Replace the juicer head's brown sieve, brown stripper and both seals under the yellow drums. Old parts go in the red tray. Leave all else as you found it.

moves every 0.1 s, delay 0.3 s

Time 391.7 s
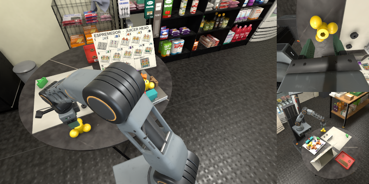C549 R428642333500600500454500589056e492548297 E480549

R501500500
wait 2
R500503500
R501507499500500500497
R501513499500500500507
R501516500500500500505
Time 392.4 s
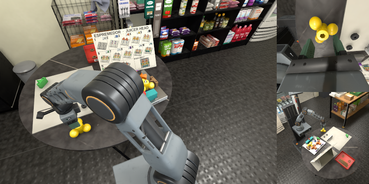C549 R428643333499600500454499589056e491549298 E480549

R501517500
R501514501
R500510501
R500507501
R500505500
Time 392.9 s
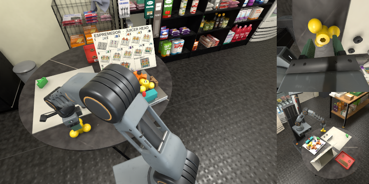C549 R428649333500600500454500589053e489551299 E480549

hold
hold
R500500500
hold
hold
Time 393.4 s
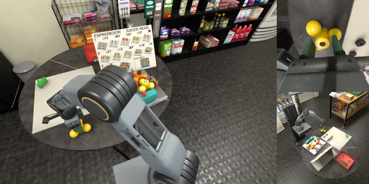C549 R428653333500600500454500589051e487552300 E480549

R500500500500500500460
R500500500500500500460
R500500500500500500460
hold
R500500500500500500460
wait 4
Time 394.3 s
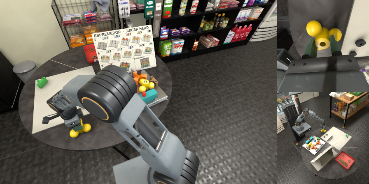C549 R428653333500600500454500589040e487552300 E480549

hold
R501492499
R502482499
R502469500
R502461503
R507459506
R514463510
R521469516
R525474522
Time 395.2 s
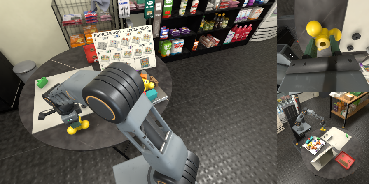C549 R429642333499600500454499589040e492548297 E480549

R528476525
R530476525
R532477524
R532480524
R532487526
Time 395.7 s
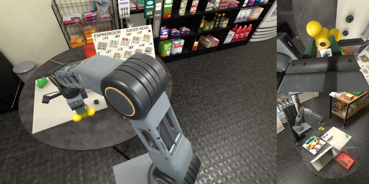C549 R440626342499600500454500589040e503542296 E480549

R532493527
R530497528
R529499528
R531500529
R533501529
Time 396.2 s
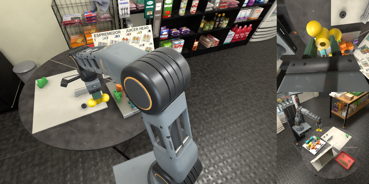C549 R457617355499600500454500589040e511539297 E480549

R534500528
R534499527
R534499527
R533501528
R526504524
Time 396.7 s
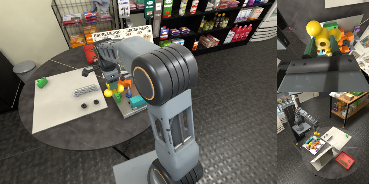C549 R474617370499600500454500589040e515540302 E480549

R518507518
R510510510
R505511505
R502509501
R501506500
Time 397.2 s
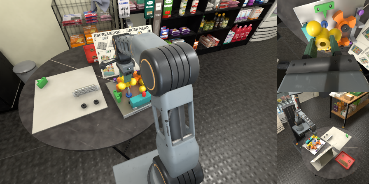C549 R489619383499600500454500589040e518542308 E480549

hold
hold
hold
R499501500
R500503501
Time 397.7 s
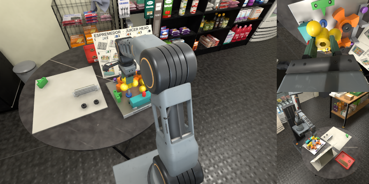C549 R490623384500600500454500589040e518543310 E480549

R500506501
R500508500
R500508500
R500506500
R500504500
R500503500
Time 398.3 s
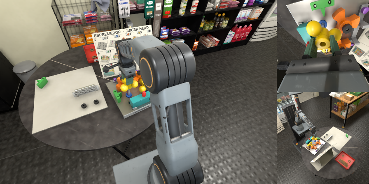C549 R490626384500600500454500589040e518543311 E480549

R500502500
R500501500
R500500500
hold
hold
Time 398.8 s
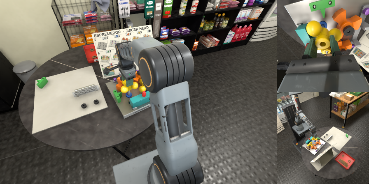C549 R490628384500600500454500589040e518544312 E480549

R501500500
R501501500
R500503499
R500503500
R500503500
R500502501
R500503500
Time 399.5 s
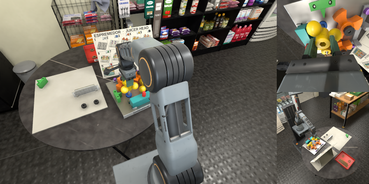C549 R490629384500600500454500589040e518544312 E480549

R500503500
hold
R500501501
hold
hold
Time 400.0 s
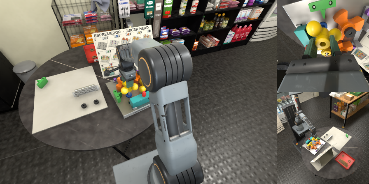C549 R490631384500600500454500589040e517545313 E480549

hold
R500503500
R500507500501500500500
R500509500
R500509500
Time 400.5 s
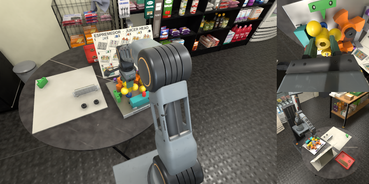C549 R490632384500600500454500589040e517545313 E480549

R501509500
R501509500
R500509501
R500509501
R500509501
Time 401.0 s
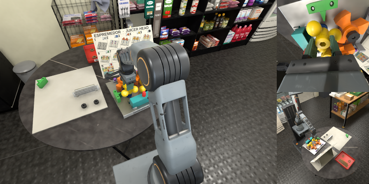C549 R490637384499600501454499589040e517546314 E480549

R500507501
R500504501
hold
R500500501
hold
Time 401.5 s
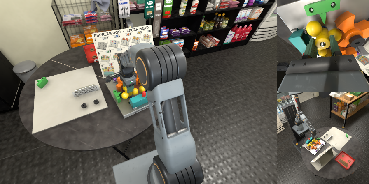C549 R490641384500600500454500589040e516547317 E480549

hold
R500500501
R500501501
R501502501
R501503500
R501503500
R501503500
R501502500
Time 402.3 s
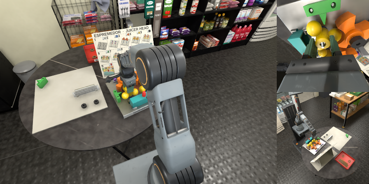C549 R490642384499600500454500589040e516547317 E480549

R500503500
hold
hold
R500502500
R500501500500500500514
R500501501500500500512
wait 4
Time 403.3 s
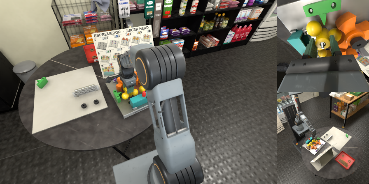C549 R490643384500600500454500589040e516548317 E480549

hold
hold
R501490499
R501480499
R499470499
R496466498500498500500
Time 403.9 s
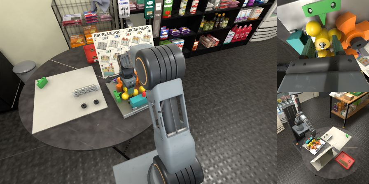C549 R490643384500600500454499589052e516548317 E480549

R489475496500491500500
R482489494500485500503
R477498493500482500500
R476500491500481500500
R477500491500481500500
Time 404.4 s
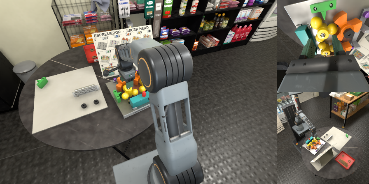C549 R488629383499600501449499586052e517544312 E480549

R477500492500481500494
R477500492500481500500
R476501492499481500493
R476502492499481500500
R475501493500481500500
